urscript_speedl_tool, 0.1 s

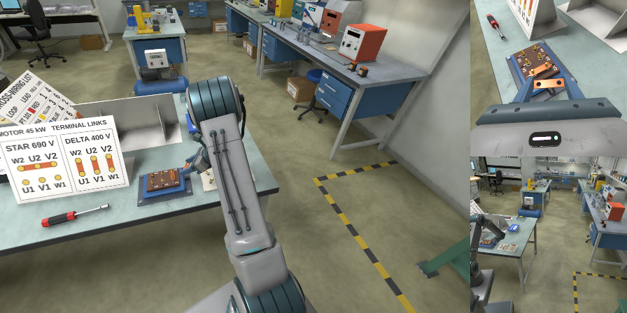R -201 627 619, -79 59 15, 19 0 98, 59. Base. Camera 722, 0 68 73, 100 0 0

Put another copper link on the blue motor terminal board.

speedl(in_tool([0.102, -0.051, 0.163, 0.81, -0.01, -0.60]), a=5)
rq_move(142)
set_base([0.000, 0.000, 0.00])
